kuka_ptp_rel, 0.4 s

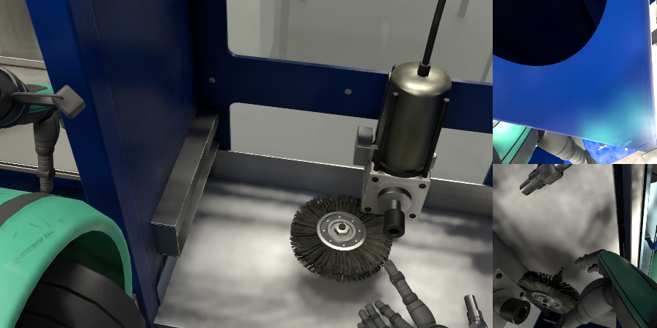R joints 2 30 29 67 87 -68 89, 458 -481 100, 81 58 0, 0 0 -100, 96, tips 15 -12 123, 21 106 124, 4 106 125, -13 107 122, -28 104 102. L joints 33 -4 -42 124 -15 -115 34, 430 -15 336, 0 0 -100, -100 0 0, 96, tips 15 12 123, 21 -106 124, 4 -106 125, -13 -107 122, -28 -104 102. Torso joints 192. Camera -49 -363 850, 70 14 -70, 20 -98 0

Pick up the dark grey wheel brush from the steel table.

R: PTP_REL {A1 3.87, A2 -1.68, A3 -4.03, A4 -0.22, A5 -2.94, A6 2.97, A7 2.44}
R: GRIP(89.0)
R: SET_thumb({thumb_x 0.2, thumb_y 7.7, thumb_z 1.2})
R: SET_index({index_x -0.1, index_y -8.6, index_z 1.3})
R: SET_middle({middle_x 0.0, middle_y -7.6, middle_z 0.0})
R: SET_ring({ring_x 0.1, ring_y -7.9, ring_z 0.1})
R: SET_little({little_x 0.0, little_y -5.0, little_z 2.9})
